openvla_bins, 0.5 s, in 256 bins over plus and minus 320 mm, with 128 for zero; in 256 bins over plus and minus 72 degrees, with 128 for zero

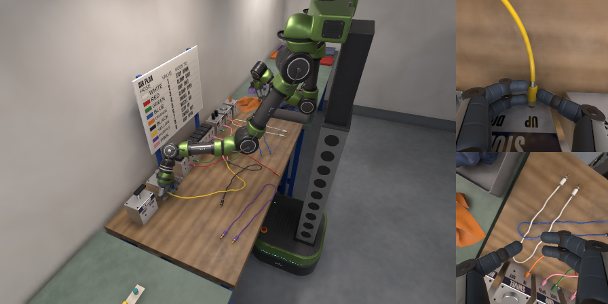R 208 -345 1665, 20 75 63, 19 60 -78, 26, tips 0 -22 129, 12 21 130, -12 21 130. L -285 208 1252, 2 78 62, -46 56 -69, 10, tips 0 14 128, 12 -14 131, -12 -13 131. Base. Camera 969, -3 -78 -62

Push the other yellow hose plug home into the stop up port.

128 128 128 128 128 128 53 128 128 128 128 128 128 128 128 128 129 128 128 128 128 128 31 128 128 128 128 128 128 128 127 128 128 128 128
